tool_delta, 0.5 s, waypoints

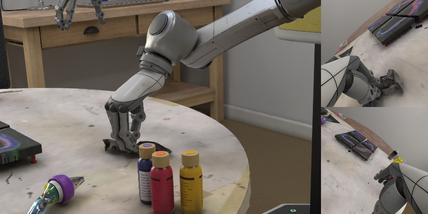R -218 145 1451, 0 100 0, -78 0 -62, 104, tips 9 -10 133, 25 112 135, 7 113 135, -11 113 131. L -78 336 959, 0 100 0, 76 0 65, 0, tips 17 -43 134, 26 -56 136, 5 -53 136, -11 -52 131. Camera 357, -1 26 96, 100 5 0

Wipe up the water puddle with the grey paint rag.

R500500500500500500500 L500500500500500500501t503474488i495517493m500509495r500500500
